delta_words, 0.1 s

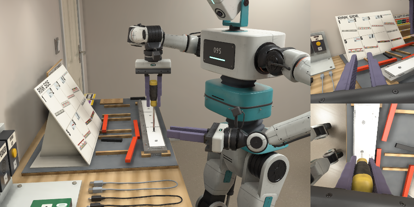R -11 377 1289, 0 100 0, -100 0 1, 29. L 49 401 1045, -94 0 34, 34 0 94, 24. Base. Camera 531, 0 28 96, 100 1 0

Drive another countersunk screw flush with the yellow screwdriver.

R right 2 away 1 ccw 24 close 10 L right 0 tipaway 0 B500500500
